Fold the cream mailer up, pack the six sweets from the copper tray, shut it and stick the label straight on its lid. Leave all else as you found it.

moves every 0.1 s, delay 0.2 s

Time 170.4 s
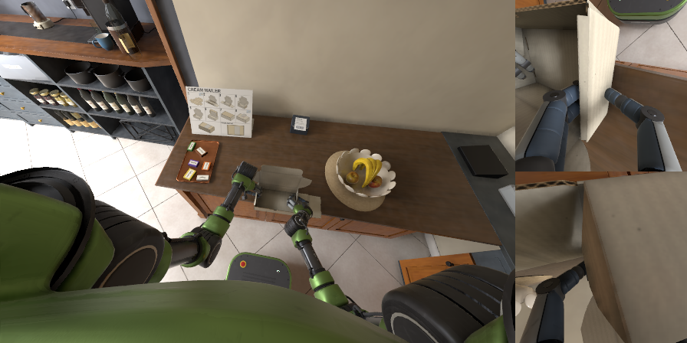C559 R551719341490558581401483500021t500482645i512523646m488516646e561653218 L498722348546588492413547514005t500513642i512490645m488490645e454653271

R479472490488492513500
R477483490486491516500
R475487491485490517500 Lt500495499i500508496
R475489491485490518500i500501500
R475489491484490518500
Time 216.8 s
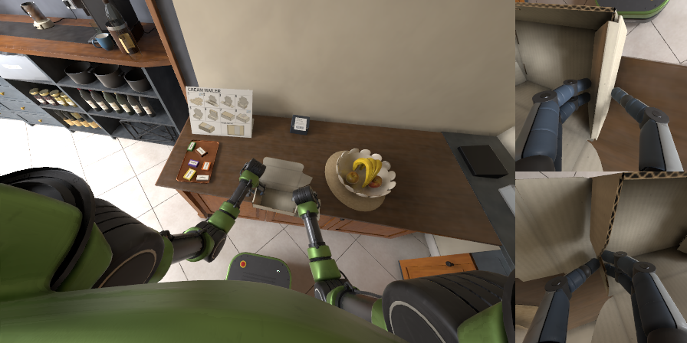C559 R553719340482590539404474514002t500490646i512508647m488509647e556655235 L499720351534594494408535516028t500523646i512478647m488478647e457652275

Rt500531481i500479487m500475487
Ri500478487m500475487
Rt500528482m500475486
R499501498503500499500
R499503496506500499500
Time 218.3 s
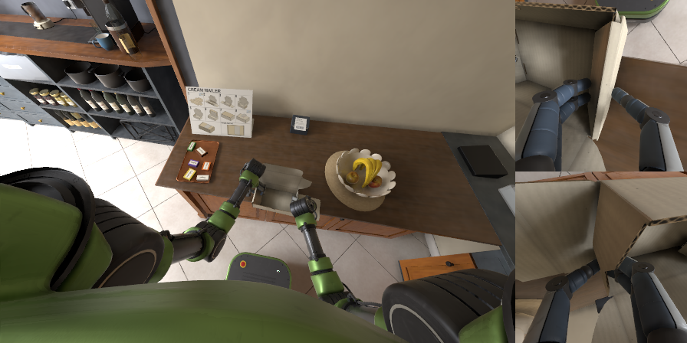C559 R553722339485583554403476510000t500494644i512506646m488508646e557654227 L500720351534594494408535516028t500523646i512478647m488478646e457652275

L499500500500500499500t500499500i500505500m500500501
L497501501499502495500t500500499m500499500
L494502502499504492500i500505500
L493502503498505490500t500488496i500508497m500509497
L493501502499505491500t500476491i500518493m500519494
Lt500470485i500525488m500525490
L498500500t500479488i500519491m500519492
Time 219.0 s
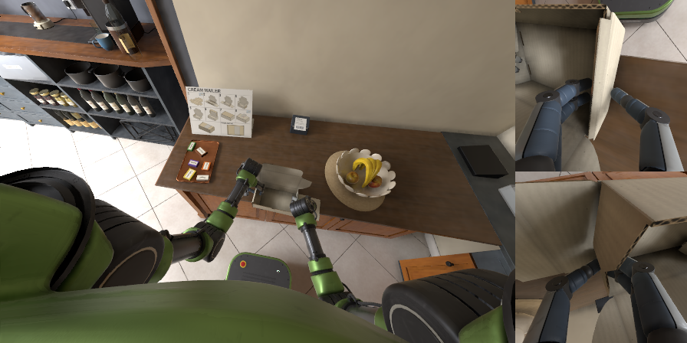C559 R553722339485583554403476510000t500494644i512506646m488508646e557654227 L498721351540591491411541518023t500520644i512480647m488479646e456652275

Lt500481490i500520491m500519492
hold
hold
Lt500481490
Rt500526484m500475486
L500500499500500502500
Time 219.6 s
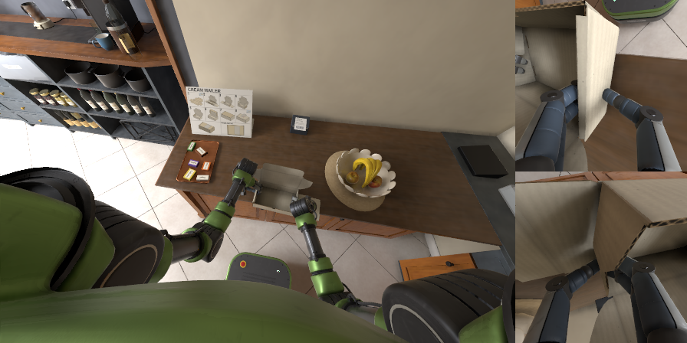C559 R553722338485583554403476510000t500494644i512506646m488508646e557654227 L498721352544589490413545521004t500509641i512488645m488488644e455653275

L500502499501500507500
L501504499503500511500
L501505499504500514500
L502506499504500515500
L502506499504500515500
L502507499503500513500
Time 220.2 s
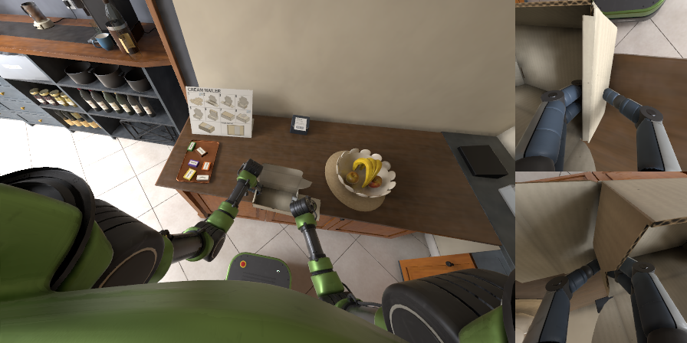C559 R553722339485583554403476510000t500494644i512506646m488508646e557654227 L498722352534594492409534522003t500510641i512489644m488489644e457652275

L501507499
hold
hold
Lt500479489
hold
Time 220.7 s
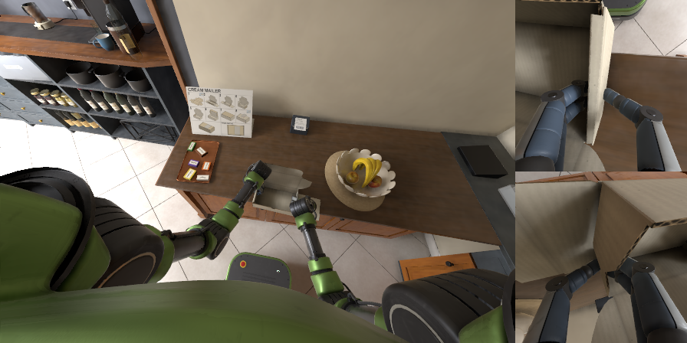C559 R553722339485583554403476510000t500493644i512506646m488508646e557654228 L498723353521598496405521523003t500509641i512490644m488489643e460652278

hold
Rt500514493i500487494m500486494
Rt500499500i500499500m500499500
Rt500499500i500501500m500501500
R500501499t500498500i500503500m500502500
Rt500497499i500503499m500503499
Rt500492500i500509500m500508499
Rt500488501i500511501m500511500
Rm500509500
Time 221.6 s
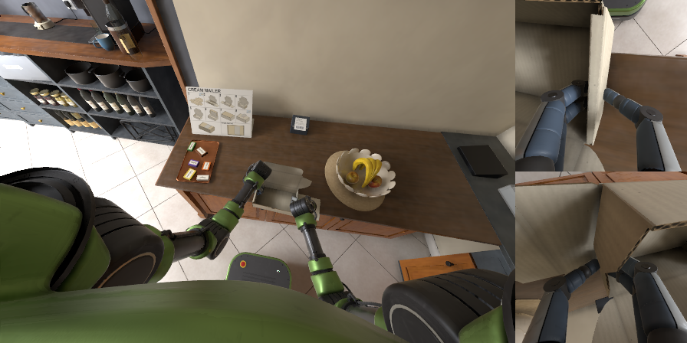C559 R553722339485583554403476510004t500489644i512510646m488511646e557654227 L498723352521598496405521523003t500509641i512490644m488489643e460652278

Ri500505500
hold
hold
Ri500501500
R499488499
R498466496
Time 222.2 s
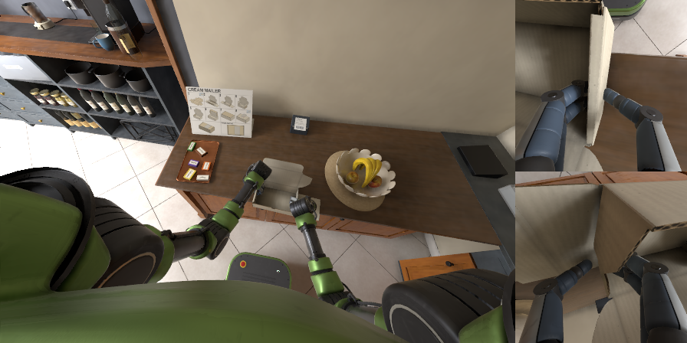C559 R553722339485583554403476510025t500478645i512520646m488521646e557654227 L498723352521598496405521523003t500509641i512490644m488489643e460652278

R494449492499500502500
R488443488497501506500
R483454486495502512500
R478469485492503517500
R475483486491503520500
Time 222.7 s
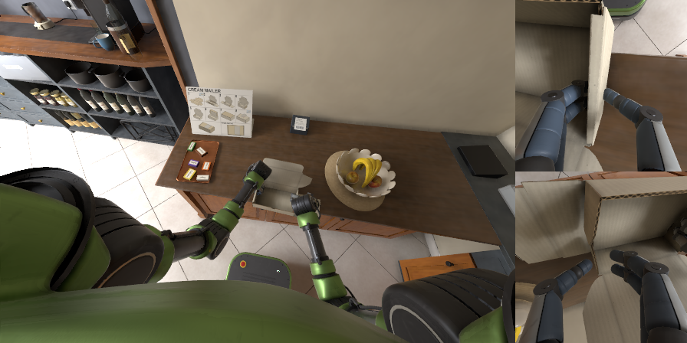C559 R550706336482583552405472512025t500478645i512521646m488521646e558654224 L498723353521598496405521523003t500509641i512490644m488489643e460652278

R473491487490503522500
R472495487489503522500
R472495487489503523500
R471496486489503523500
R471496486490503523500
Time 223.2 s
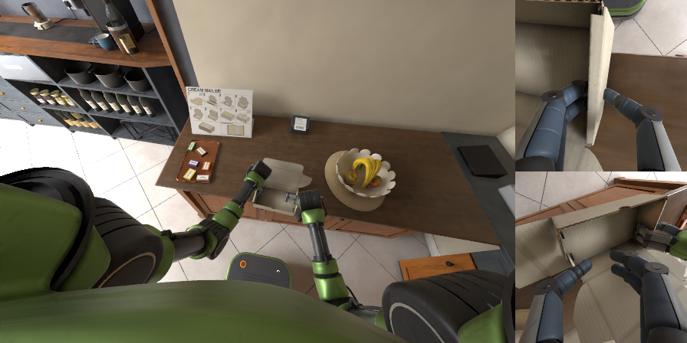C559 R540701330462582544416450520026t500478645i512521646m488521646e558654225 L498723353521598496405521523003t500509641i512490644m488489643e460652278

R469498485491505522500
R465501486493507521500
R459506486497511519500
R453511486502515516500
R448516487505518513500
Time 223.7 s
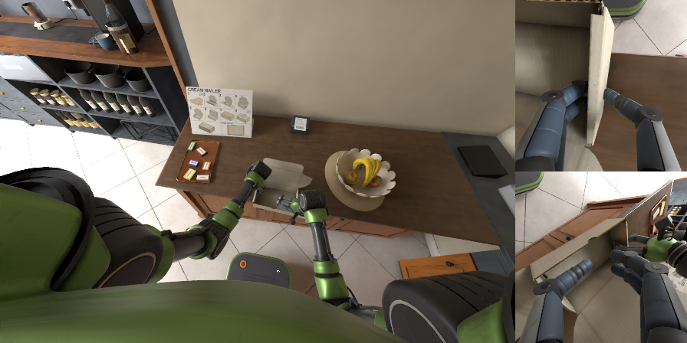C559 R526700324441571538438429534026t500478645i512521646m488521646e557654223 L498723352521598496405521523003t500509641i512490644m488489643e460652278

R445520489507520511500
R443524496506517509500
R444530505504511506500
R454528510
R470520509501502502500
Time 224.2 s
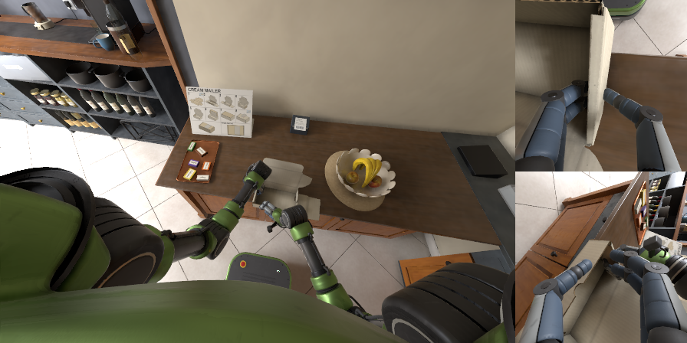C559 R504708322442559557458419541026t500478645i512521646m488521646e564653219 L498723353521598496405521523003t500509641i512490644m488489643e460652278

hold
hold
hold
hold
hold
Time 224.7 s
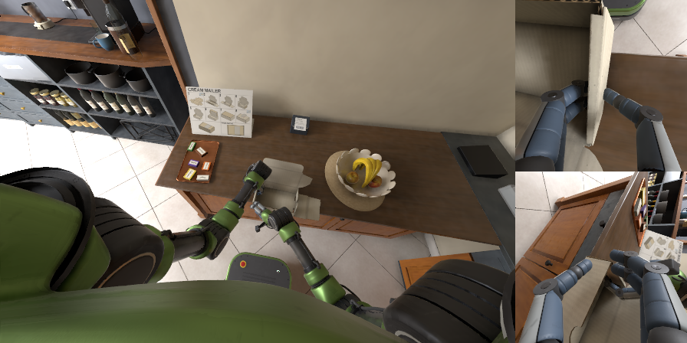C559 R497713324442557558460418541026t500478645i512521646m488521646e563654224 L498723352521598496405521523003t500509641i512490644m488489643e460652278

R500500501
hold
R501501502
hold
hold
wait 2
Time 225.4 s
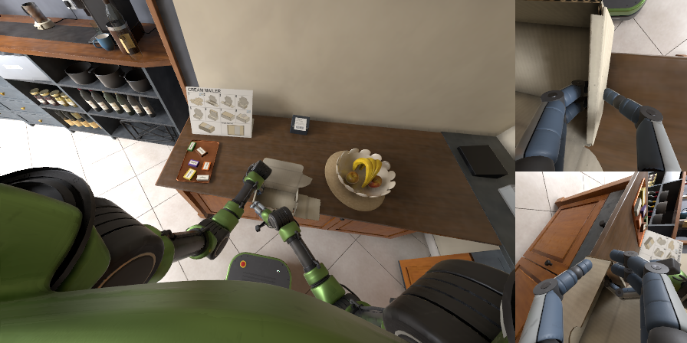C559 R497713324442557558460418541026t500478645i512521646m488521646e563654224 L498723353521598496405521523003t500509641i512490644m488489643e460652278

R495497506
R491495512500500499500
R491495515
R495498515
R499500513
R501500512
R502500512
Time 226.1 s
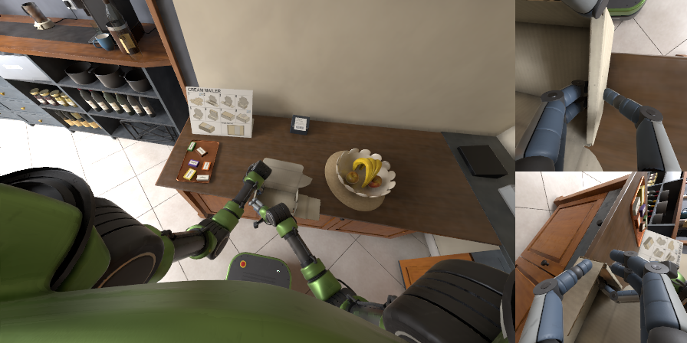C559 R495712328443558558459418541026t500478645i512521646m488521646e560654229 L498723352521598496405521523003t500509641i512489644m488489643e460652278

R502500511
R501500509
Rt500499501
hold
hold
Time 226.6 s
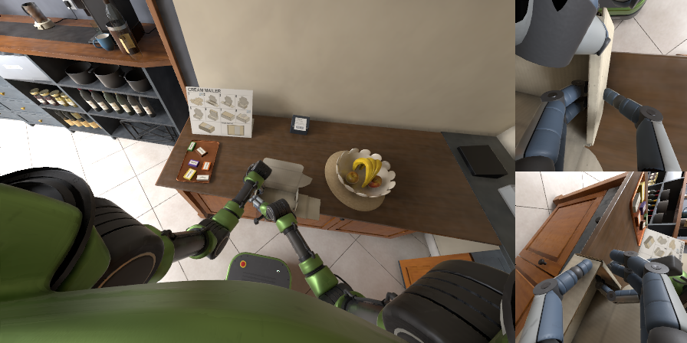C559 R495712332443558558459419542026t500478645i512521646m488521646e559655231 L498723353521598496405521523003t500509641i512489644m488489643e460651278

R503496495t500504500i500496500m500496500
R506493486502499500500
R510490482505494500500t500505500i500496500m500496500
R512489482509488501500t500505500i500495500m500496500
R514489489512483501500t500504500m500496500
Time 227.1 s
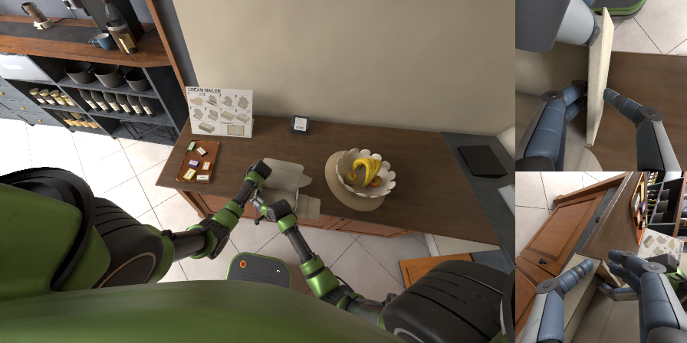C559 R496711329443558558459418541020t500481645i512518646m488518646e560655229 L498723353521598496405521523003t500509641i512489644m488489643e460651277

R514490495513480501500t500505500i500495500m500496500
R512492501513479501500t500505500i500495500m500496500
R509494508513479501500t500505500i500495500m500496500
R505497516513479502500t500505500i500495500m500496500
R502500524513479503500t500505500i500495500m500496500
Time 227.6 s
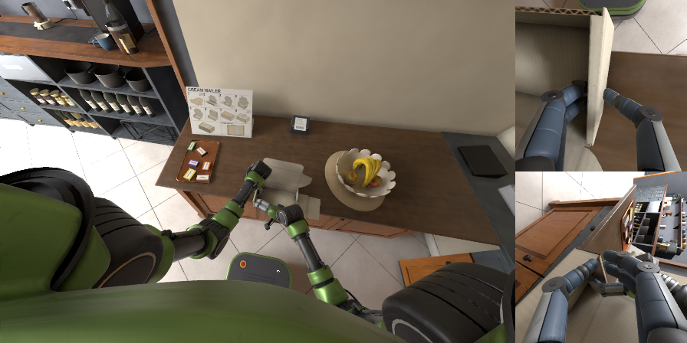C559 R501707326428548550454413517006t500488645i512511647m488513646e562653221 L498723353521598496405521523003t500509641i512489644m488489643e460651278

R500501529513479503500t500504500i500495500m500496500
R499503530512480503500t500503500m500496500
R496504524509485502500m500495500
R494504516t500504498i500497498m500498499
R492505509t500514493i500489495m500491496
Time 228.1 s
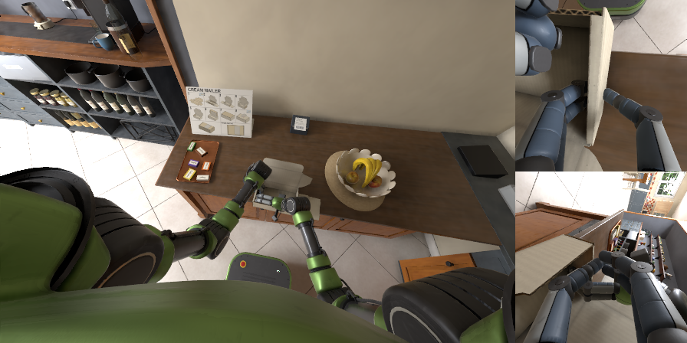C559 R501707336414538535456411489000t500494646i512505647m488507646e557655229 L498723353521598496405521523003t500509641i512489644m488489643e460651278

R491505506t500523486i500481490m500484491
R491506505t500528481i500476487m500478488
R491507505t500525482
R494508503t500520486i500481489m500483490
R497509501t500515490i500487492m500488493
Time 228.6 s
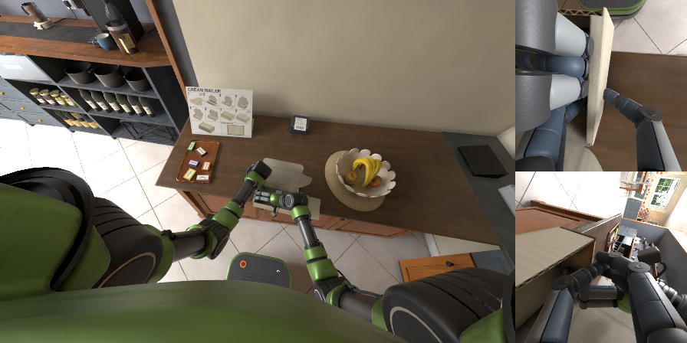C559 R498709340412536532457411484000t500502641i512499644m488501644e556655237 L498723353521598496405521523003t500509641i512489644m488489643e460651277

R499510499t500521484i500481488m500482489
R500511498t500521485
R500510498t500521485
hold
Rm500482490
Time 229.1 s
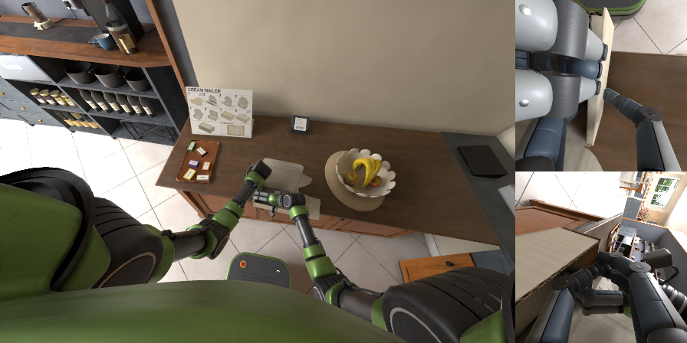C559 R497711341412535532458411483000t500504640i512503645m488501644e555655238 L498723353521598496405521523003t500509641i512489644m488489643e460651278

Rt500519486
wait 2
R499509497
R500510497
R500512496
R501513496
Ri500475487
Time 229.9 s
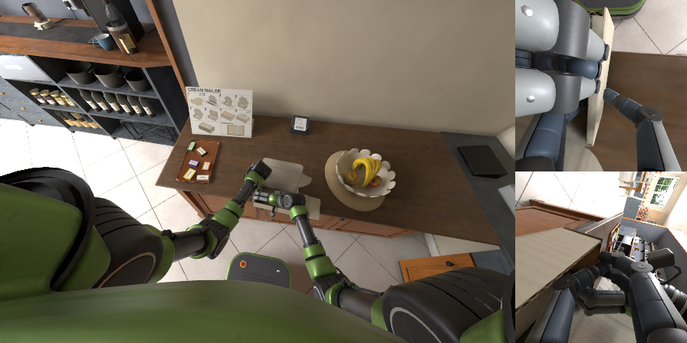C559 R497712341412535532458411484000t500505640i512504645m488501644e555655239 L498723353521598496405521523003t500509641i512489644m488489643e460651278

hold
Rt500517487
hold
hold
R500512495 L500507497
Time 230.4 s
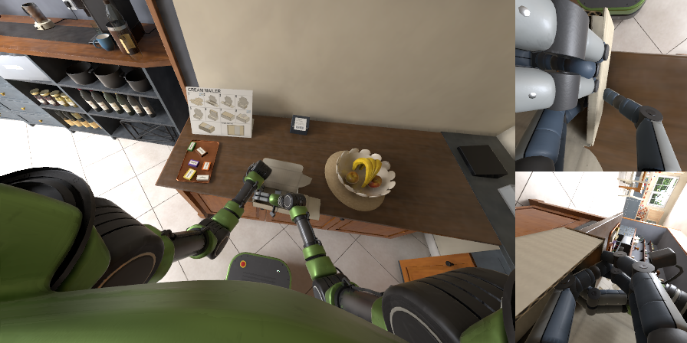C559 R497712341412535533459410483000t500506640i512507646m488502644e555655239 L498723353521598496405521523003t500509641i512489644m488489644e460651278

R501513494 L500509497
R501514494
R502515493 L501510497
hold
Ri500472486
hold
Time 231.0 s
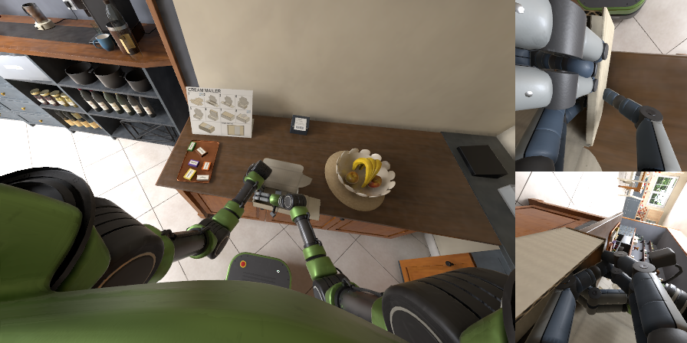C559 R498713341412534533459410483000t500507639i512508647m488502644e556655239 L498723353521598496405521523002t500509640i512489644m488489644e460651279

Rt500516488
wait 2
L500508498t500489495i500510496m500509496
L500506499t500501500i500501500m500501500
L500503499i500499500m500499500
L500501500t500501500
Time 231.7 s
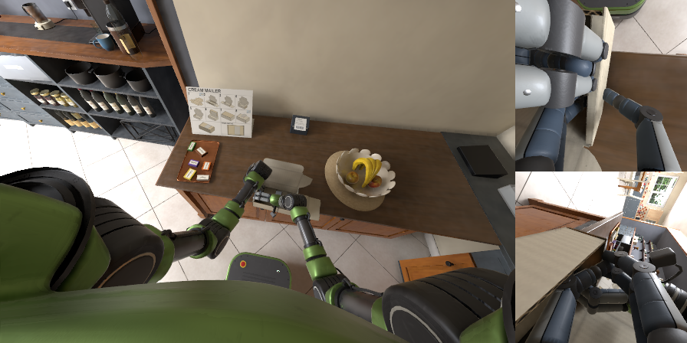C559 R498713341412534533459410483000t500508639i512509647m488502644e556655239 L498723353521598496405521523003t500509640i512489644m488488644e460651279

hold
hold
hold
Lt500499500
Rm500480489 L500500501
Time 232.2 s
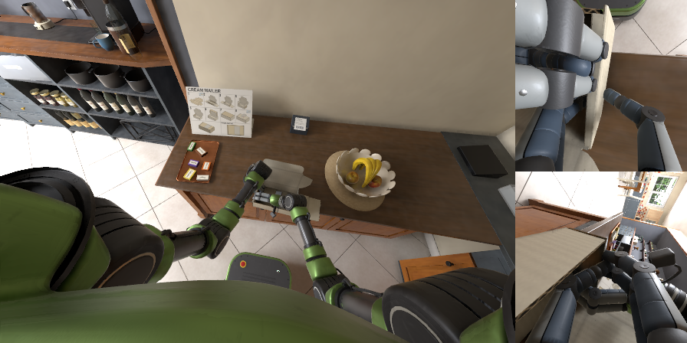C559 R498713341412534533459410483000t500508639i512509647m488503644e556655238 L498723353520598495405521523007t500511641i512487644m488487644e460651278

hold
hold
Lm500502500
Li500502499m500502499
L500501502
hold
Lt500498499
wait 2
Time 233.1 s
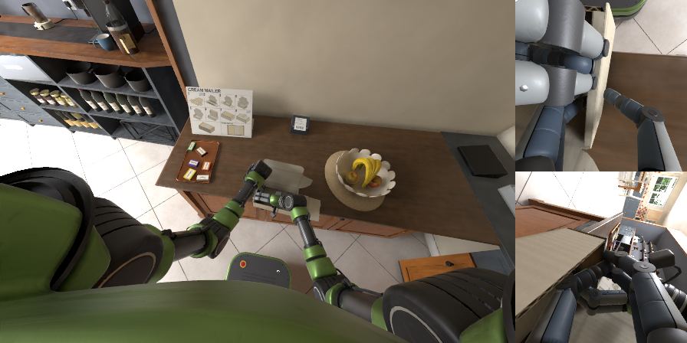C559 R498713341412534533459410483000t500508639i512509647m488503644e556655238 L498723353521598495405521523007t500511641i512488644m488487644e460651279

hold
hold
hold
Lt500498500
Lm500502500
hold
Lm500503499
hold
Lt500497499
hold
hold
hold
Li500503500
hold
Lt500498498i500503499
hold
hold
Li500502499
Lt500497499
hold
hold
Li500502499
hold
hold
hold
hold
Lt500497499
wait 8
Lt500496500
hold
L500500501t500496499
hold
Lt500497498
Lm500504498
hold
hold
hold
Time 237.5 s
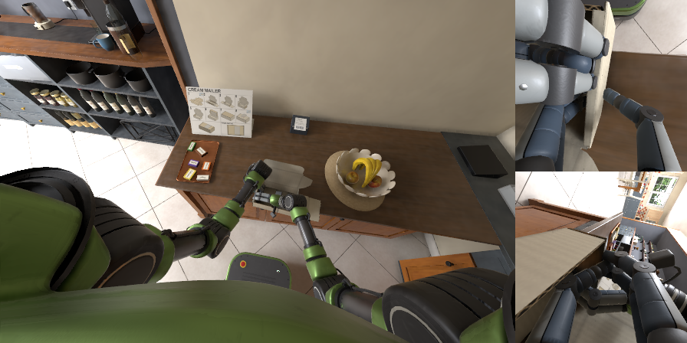C559 R498713341412534533459410483000t500508639i512509647m488503644e556655238 L498723353521598495405521523006t500510641i512488644m488487644e460651279

hold
hold
hold
hold
Li500503499
hold
Lt500497498
hold
Lm500504499
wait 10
Lt500496499
hold
Lm500503499
hold
hold
hold
hold
hold
hold
hold
hold
Lm500503498
hold
hold
hold
Lm500504499
hold
Lt500498499i500501499m500502499
L500499501t500507501i500492500m500494500
L500497501t500513503i500488501m500491502
L500496501t500516504i500488502m500489502
L500496500t500509503i500493502m500493502
L500497500
L500498500m500498501
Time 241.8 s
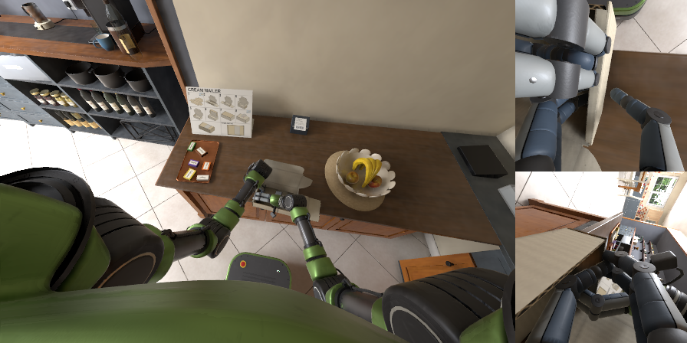C559 R498713341412534533459410483000t500508639i512509647m488503644e556655238 L498722354521598495405521523030t500524644i512477645m488478645e460651279

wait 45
R499511496
R499510496
R499508497
R499507498
R499506499
